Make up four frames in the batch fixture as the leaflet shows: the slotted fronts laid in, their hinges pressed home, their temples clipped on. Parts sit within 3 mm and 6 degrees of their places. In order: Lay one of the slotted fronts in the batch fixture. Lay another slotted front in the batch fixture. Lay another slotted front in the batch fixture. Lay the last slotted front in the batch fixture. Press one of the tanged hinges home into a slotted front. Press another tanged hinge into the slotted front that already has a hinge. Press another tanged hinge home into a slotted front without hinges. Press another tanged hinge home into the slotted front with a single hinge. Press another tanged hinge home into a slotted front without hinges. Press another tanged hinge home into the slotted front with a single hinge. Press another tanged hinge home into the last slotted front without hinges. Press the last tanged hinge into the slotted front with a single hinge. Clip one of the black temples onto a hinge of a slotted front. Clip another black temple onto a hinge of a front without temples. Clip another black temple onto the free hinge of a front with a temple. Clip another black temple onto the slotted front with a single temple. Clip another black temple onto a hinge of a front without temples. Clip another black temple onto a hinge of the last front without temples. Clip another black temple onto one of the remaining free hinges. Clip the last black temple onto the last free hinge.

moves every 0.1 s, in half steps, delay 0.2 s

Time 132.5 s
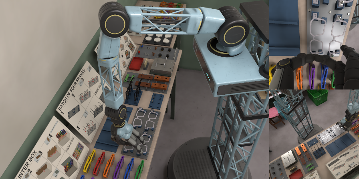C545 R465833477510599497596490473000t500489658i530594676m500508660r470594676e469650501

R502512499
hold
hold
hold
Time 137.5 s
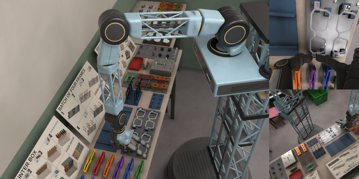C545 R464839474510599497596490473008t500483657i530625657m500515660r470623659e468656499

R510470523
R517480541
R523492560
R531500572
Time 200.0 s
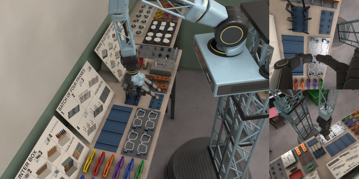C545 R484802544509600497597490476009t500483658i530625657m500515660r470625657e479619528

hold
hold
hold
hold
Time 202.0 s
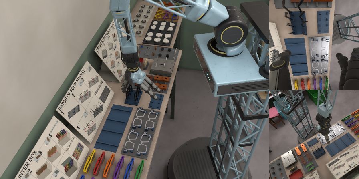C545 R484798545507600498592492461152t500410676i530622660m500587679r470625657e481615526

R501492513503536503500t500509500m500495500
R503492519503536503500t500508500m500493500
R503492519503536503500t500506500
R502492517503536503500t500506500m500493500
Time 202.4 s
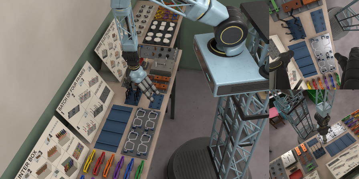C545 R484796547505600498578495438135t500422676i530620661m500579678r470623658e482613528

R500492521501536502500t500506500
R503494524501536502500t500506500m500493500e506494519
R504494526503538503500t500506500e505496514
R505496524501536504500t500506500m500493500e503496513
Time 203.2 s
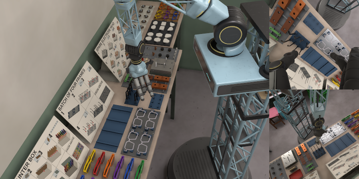C545 R485794556501600499538499407107t500435676i530620661m500565678r470623659e485611536

R501496531491536502500t500506500m500495500e517496565
R502498536486536502500t500506500m500495500e520498575
R502498533483536502500t500507500m500494500
R501498531481534503500t500508500m500493500
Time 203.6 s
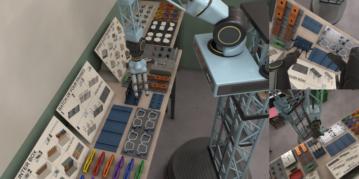C545 R485793562499600497513497401091t500442676i530620661m500556678r470623659e488609546

R503498534481534503500t500508500
R505500536482534500500t500509500m500493500
R503500534482536497500t500510500
R502500533480536496500t500511500m500492500
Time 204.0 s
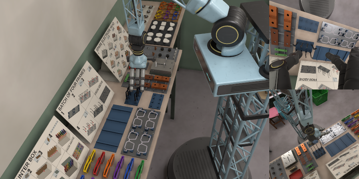C545 R486793568495599486488485402076t500449676i530620661m500548678r470623659e491610558

R504500531480534496500t500505499m500491500
R503500534480534496500t500506499m500489500
R502500536482534495500t500506500m500495500
R502500533481534493500t500507500m500495500
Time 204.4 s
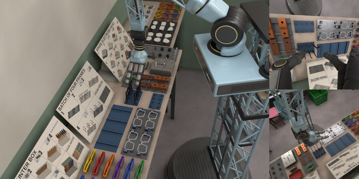C545 R486793575492596474464473411058t500459676i530620661m500541678r470623659e491613564

R502500533481532493500m500494500
R503502534481532493500t500505500m500491500
R505504533479532492500t500505500m500494500
R502504530478532490500t500505500m500495500
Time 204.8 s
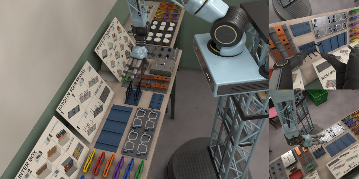C545 R487792581489593464443465426045t500465676i530620661m500533678r470623659e491618570

R502506530479532489500t500505500m500495500
R504506531479532489500t500505500m500495500e506534543
R504506531478530487500t500501500m500498500e508536546
R501506531478530487500t500505499i500503498m500494498r500500499e507538542
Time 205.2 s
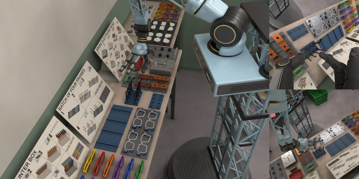C545 R487793587486588454426460446032t500471676i530620661m500526678r470623659e492624577

R501510528477530486500t500502500i500504496m500499500r500502498
R501510526478530484500t500502499m500496499r500502498
R504510523478528484500t500500501m500502501
R503508521478528484500t500501500r500505496
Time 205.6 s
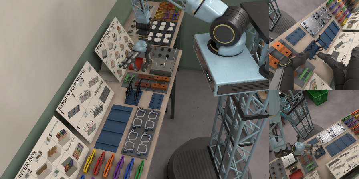C545 R488794593483581444413461469023t500474676i530622660m500521677r470621661e493632585

R503508519477526483500
R502508517477526483500m500501500r500503497
R502508517476526481500
R502508514477526480500
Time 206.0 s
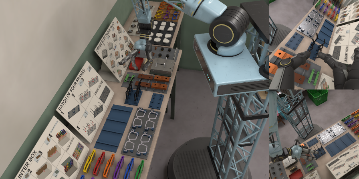C545 R488796597481574436405469493024t500475676i530624657m500522678r470624658e493641591

R501510513477524480500
R501512510477524480500
R502512509476522479500
R502510506480518483500
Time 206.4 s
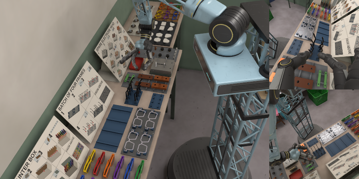C545 R488797600479566428402483514024t500475676i530624657m500523678r470625657e494649596

R500510503485512489500
R499516498493506495500
R500526494497502497500
R498546494
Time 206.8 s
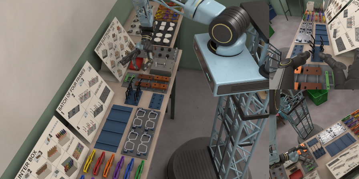C545 R489799602477558422404498527024t500475676i530624657m500523678r470625657e496658600

R495562494e503552513
R496572493
R496568495
R496562493
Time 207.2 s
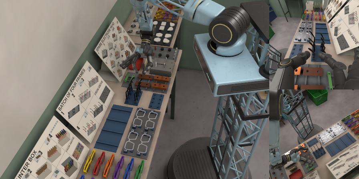C545 R488808600477558421404500528024t500475676i530624657m500523678r470625657e496666602

R496556490
R499542493
R500526497
R502512499
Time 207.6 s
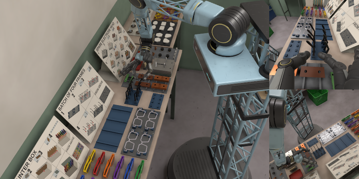C545 R487821599477557421404500528024t500475676i530624657m500523678r470625657e496677603

hold
hold
hold
hold
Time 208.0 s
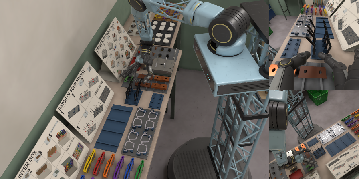C545 R487824598477558422404500528024t500475676i530624657m500523678r470625657e496680603

hold
R500500500
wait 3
R500502497m500499500
R500504494t500503499i500498502m500494498r500497503
R498508491t500501500i500501500m500499500r500500501
R498510489t500502499i500500501m500497499r500499501
R497512484t500500501i500501499m500502501r500501499
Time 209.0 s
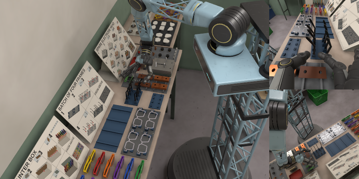C545 R487825598477558422404500528023t500476676i530624657m500521678r470625657e496680603

R494514481
R494514481i500501499
R495512483i500503498
R495508486
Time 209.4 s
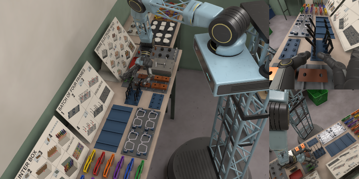C545 R487827595477558422404500528021t500477676i530622659m500520678r470623659e495682602

R495504491
R496502495
hold
hold
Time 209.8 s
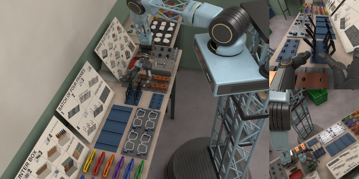C545 R486829592477558422404500528021t500476676i530624657m500521678r470623659e494683601

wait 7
R499502498
hold
R499502496
R499502496
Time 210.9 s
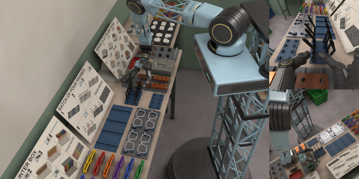C545 R485829592477558422404500528021t500476676i530625657m500521678r470623659e494683601

R499502496
hold
hold
hold
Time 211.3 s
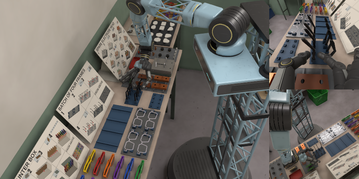C545 R485830592477558422404500528021t500476676i530625657m500521678r470623659e494684600

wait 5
Rt500504500m500497500
Rt500506500m500495500
hold
Rt500506500m500495500
Rt500506500m500495500
Rt500506500m500495500
Rt500506500m500495500
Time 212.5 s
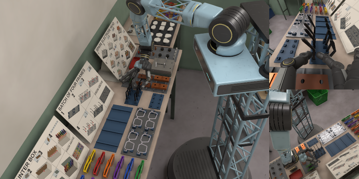C545 R485830592477558422404500528011t500482676i530625657m500516678r470623659e494684600

Rt500502499i500499501m500497499r500502498
Rt500504497i500496504m500492496r500499500
Rt500507496i500493506m500488494r500495504
Ri500493506m500489495r500492507
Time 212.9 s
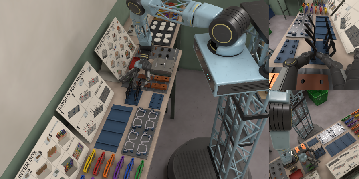C545 R485830592477558422404500528005t500486677i530625657m500514679r470623659e494684600

Rt500508497i500492506m500489496r500493505
Ri500492506r500495504
Ri500492506r500496503
Ri500492505r500493504
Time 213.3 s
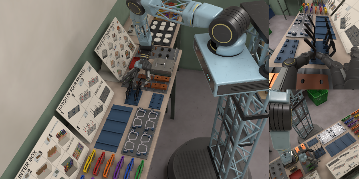C545 R485830592477558422404500528004t500486676i530617663m500513678r470613666e494684600

Ri500492505r500496502
Ri500492505r500498501
Ri500492505r500495502
Rr500493504
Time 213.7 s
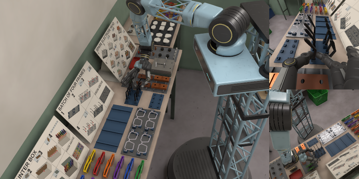C545 R485830592477558422404500528004t500486676i530607670m500513678r470606671e494684600

hold
Ri500499500r500494503
hold
hold
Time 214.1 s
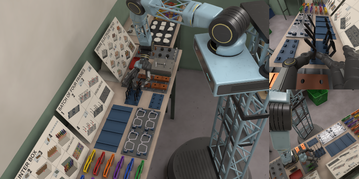C545 R485830592477558422404500528004t500486676i530600675m500513678r470601674e494684600

Ri500498501r500497501
Ri500497501m500488495
R502496499t500510496m500484493
R502490499i500497501
R502482499i500498501
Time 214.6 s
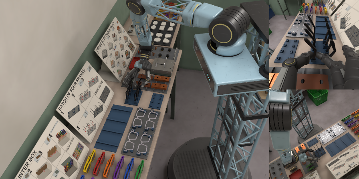C545 R485830592477558422404500528004t500486676i530597675m500513678r470595676e494684600

R502474499
R502468499e502466506
R502462499
R507456508
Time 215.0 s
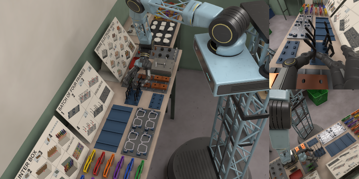C545 R485826591477558422404499528003t500486676i530595676m500513678r470595676e493681600

R517450517
R518444521
R516438518
R508428509
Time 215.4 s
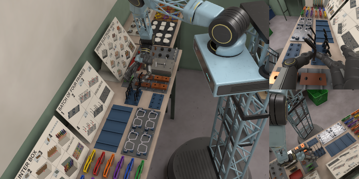C545 R488817593477558422404499528003t500486676i530595676m500513678r470595676e494672601

R504420502
R500410494
R501406489
R500426460e498426473
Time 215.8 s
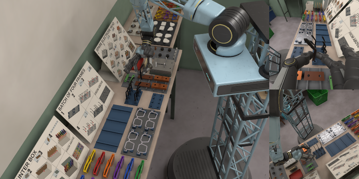C545 R489802595476558422404499528003t500486676i530595676m500513678r470595676e495660599

R498458425
R498486401
R500498394
R499498395
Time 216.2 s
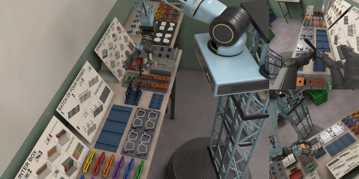C545 R489790585476558422404499528003t500486676i530595676m500513678r470595676e494645594

R497498394
R496500395
R494500393e484484463
R497500394e485486465
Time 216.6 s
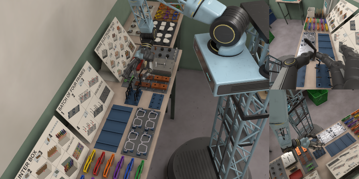C545 R488789564477558422404499528003t500486676i530595676m500513678r470595676e489640585

R500498394e484488461
R499500392
R496500395
R496500395498500501500
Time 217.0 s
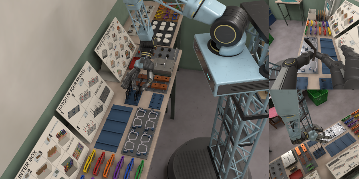C545 R488789542477558422404500528003t500486676i530595676m500513678r470595676e485637577

R496498395
R495496390
R492496387
R492498387
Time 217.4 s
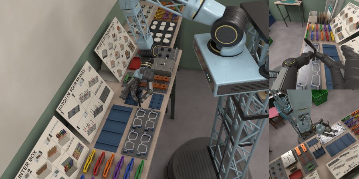C545 R487789521477557421404499528003t500486676i530595676m500513678r470595676e481637568

R493500392
R497500394
R500500391
R500504394
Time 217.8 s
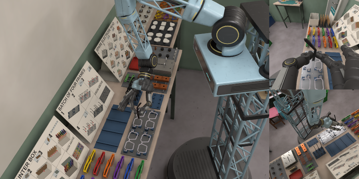C545 R485789499477557421404500528003t500486676i530595676m500513678r470595676e477636556

R498512403
R495532425e477538446
R492552443
R494566466
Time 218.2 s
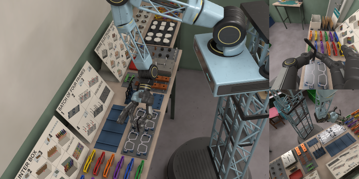C545 R485791478477557421404499528003t500486676i530595676m500513678r470595676e473639545

R497570484
R502566499
R498560501
R497554500
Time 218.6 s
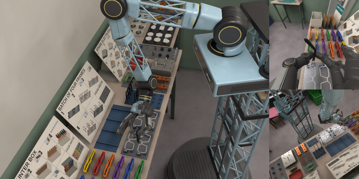C545 R484804472477557421404500528003t500486676i530595676m500513678r470595676e469652539

R499548498
R500540497
R500534497e495534488
R500526497
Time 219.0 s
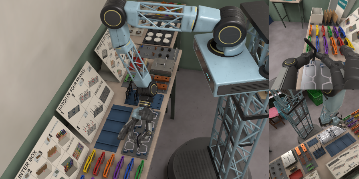C545 R483815472477557421404499528003t500486676i530595676m500513678r470595676e467664539

R502518499
R500508500
hold
R502500499
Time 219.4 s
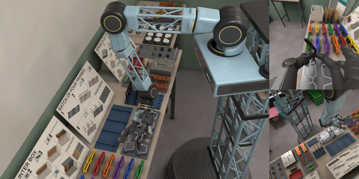C545 R483820471477557421404499528003t500486676i530595676m500513678r470595676e466670538

hold
hold
hold
hold
hold
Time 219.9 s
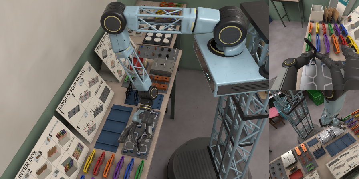C545 R483820471476557421404499528003t500486676i530595676m500513678r470595676e466670538

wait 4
R500500500501502502500
R500502497
R500502497501502504500
R500504497501504504500
R500504497501504504500
R500506497
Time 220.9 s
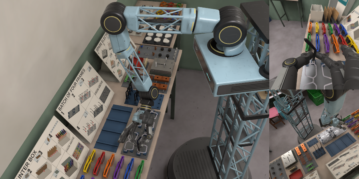C545 R483820471475557422404498529003t500486676i530595676m500513678r470595676e466670538

hold
R498504501
hold
hold
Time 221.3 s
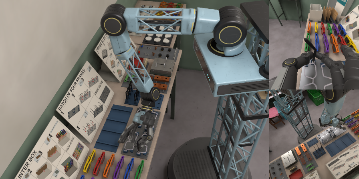C545 R483821470473557423405496531003t500486676i530595676m500513678r470595676e466672537

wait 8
R501500502
R501502502
R501504502
R500506500
hold
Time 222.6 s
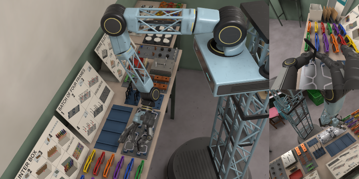C545 R483821471473557423405496531003t500486676i530595676m500513678r470595676e466673538

R502504499
R503504500m500483492
R503506500
R500506500
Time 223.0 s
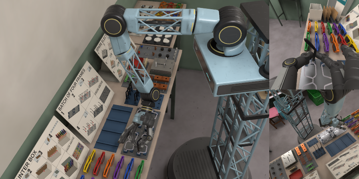C545 R483822471472557423405496531003t500486676i530595676m500513678r470595676e466673538

R500504500
R502502499
R503502500
R502504499
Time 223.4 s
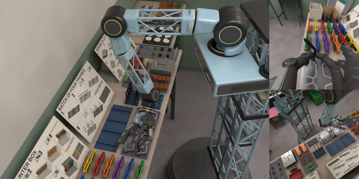C545 R483823471473557423405496531003t500486676i530595676m500512677r470595676e466675538

R500504500
hold
R500502500
hold
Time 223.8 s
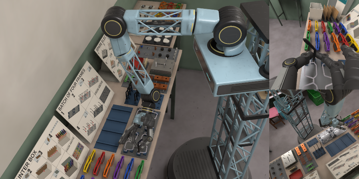C545 R484824471472557423405496531003t500486676i530595676m500512677r470595676e466675538

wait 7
R500502500
hold
R500504500
R500504500
R500504500
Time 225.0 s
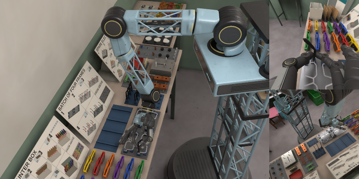C545 R484824471472557423405496531003t500486676i530595676m500512677r470595676e466676538

R500506500
hold
R500506500
hold
hold
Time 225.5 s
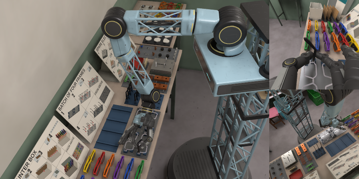C545 R483825471472557423405496531003t500486676i530595676m500512677r470595676e466676538

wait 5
R500502500
R500500500
R500498500
R500496500
R502496499
R502496499
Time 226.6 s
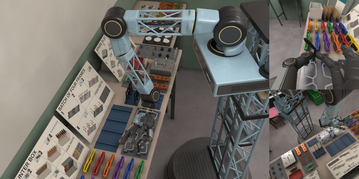C545 R483825471472557423405496531003t500486676i530595676m500512677r470595676e466676538

hold
hold
hold
hold
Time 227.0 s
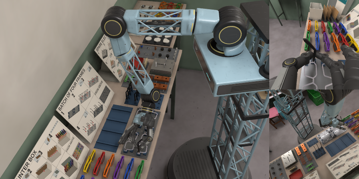C545 R484824470472557423405496531003t500486676i530595676m500512677r470595676e466675538

hold
R501502502
R500504503
R500504500
R500504500t500507497m500488495
Rt500502499m500496498
Rt500499500m500501500
